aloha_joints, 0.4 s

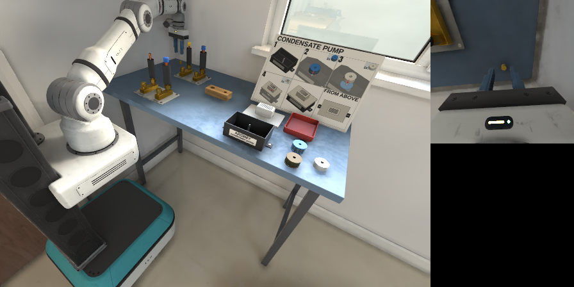R joints -16 58 36 0 87 16, 760 205 877, -1 0 -100, 0 100 0, 34. Torso joints 335. Camera -177 -624 1222, 67 36 -64, 54 -84 9
[-0.283, 1.011, 0.620, 0.003, 1.517, 0.285, 0.31, 0.335]

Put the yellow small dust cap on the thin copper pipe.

[-0.282, 1.096, 0.520, 0.001, 1.524, 0.284, 0.29, 0.335]
